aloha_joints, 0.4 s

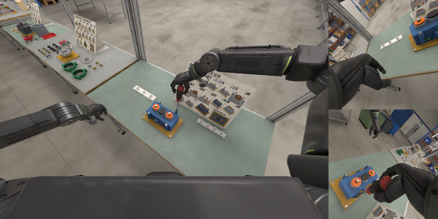R joints 105 41 -115 103 111 -39 -22, 506 -77 1145, 0 -3 -100, 30 95 -3, 37, tips 13 14 104, 20 64 106, 5 64 105, -8 34 55, -18 33 48. L joints 35 87 -61 127 42 -42 50, 421 324 1042, 0 0 -100, -99 17 0, 10, tips 13 -24 105, 13 -56 106, 5 -37 62, -9 -34 55, -18 -33 50. Torso joints 893. Base. Head 0 56. Camera 124 1 1551, 56 0 -83, 0 -100 0
[0.608, 1.512, -1.072, 2.212, 0.733, -0.738, 0.866, 0.12, 0.013, -0.024, 0.105, 0.013, -0.056, 0.106, 0.005, -0.037, 0.062, -0.009, -0.034, 0.055, -0.018, -0.033, 0.050, 1.834, 0.714, -2.005, 1.792, 1.930, -0.684, -0.382, 0.46, 0.013, 0.014, 0.104, 0.020, 0.064, 0.106, 0.005, 0.064, 0.105, -0.008, 0.034, 0.055, -0.018, 0.033, 0.048, 0.893, 0.000, 0.000, 0.000, 0.001, 0.976]

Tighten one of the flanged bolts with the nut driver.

[0.607, 1.512, -1.073, 2.212, 0.731, -0.736, 0.867, 0.12, 0.013, -0.023, 0.105, 0.013, -0.055, 0.106, 0.005, -0.036, 0.062, -0.009, -0.034, 0.055, -0.018, -0.033, 0.050, 1.628, 0.521, -1.757, 1.353, 2.296, -1.337, -1.495, 0.42, 0.013, 0.016, 0.104, 0.020, 0.060, 0.106, 0.005, 0.062, 0.105, -0.008, 0.034, 0.055, -0.017, 0.033, 0.050, 0.893, 0.000, 0.000, 0.000, -0.002, 0.976]
